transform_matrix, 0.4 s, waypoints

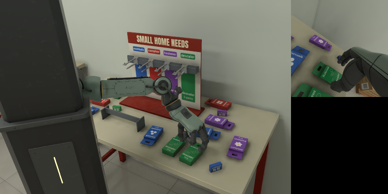R -34 -487 837, 0 0 -100, -78 -62 0, 72, tips 20 11 149, 31 101 150, 8 102 150, -13 48 80. Base. Camera -857 -204 1522, 87 -12 -47, -18 -98 -9
matrix: 0.621 -0.784 0.000 -0.034 -0.784 -0.621 0.005 -0.487 -0.003 -0.003 -1.000 0.837; gripper: 0.072; thumb: 0.020 0.011 0.149; index: 0.031 0.101 0.150; middle: 0.008 0.102 0.150; ring: -0.013 0.048 0.080
base: 0.000 0.000 0.000

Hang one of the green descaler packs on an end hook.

matrix: 0.633 -0.774 -0.002 -0.035 -0.774 -0.633 -0.004 -0.487 0.002 0.004 -1.000 0.778; ring: -0.013 0.049 0.079
